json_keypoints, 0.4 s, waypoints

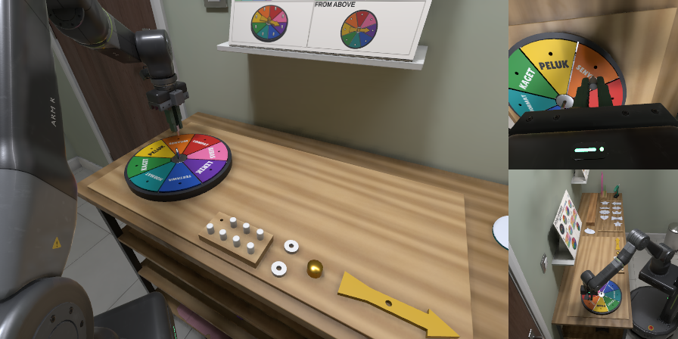R 297 591 86, 0 -1 -100, 82 57 -1, 12. Base. Camera 241 -153 444, 30 73 -61, 91 -41 -5
{"arm": {"points": [297.6, 592.0, 206.5, 284.1, 581.9, 86.5, 310.7, 600.4, 86.4]}, "base": [0.0, 0.0, 0.000]}

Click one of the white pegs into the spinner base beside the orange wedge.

{"arm": {"points": [297.2, 604.3, 203.6, 288.9, 598.6, 83.6, 305.4, 610.1, 83.6]}}
